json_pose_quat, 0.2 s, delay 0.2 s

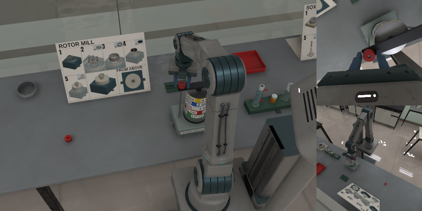R 60 -421 274, -1 0 -100, -95 32 1, 40. Base. Camera 333 424 1238, -12 -61 -78, -98 20 0
{"arm": {"position": [0.060, -0.421, 0.274], "rotation": [0.004, 0.582, -0.813, -0.002], "gripper": 0.040}, "base": [0.000, 0.000, 0.000]}

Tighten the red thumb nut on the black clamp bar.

{"arm": {"position": [0.061, -0.421, 0.274], "rotation": [0.002, 0.289, -0.957, 0.000], "gripper": 0.023}}
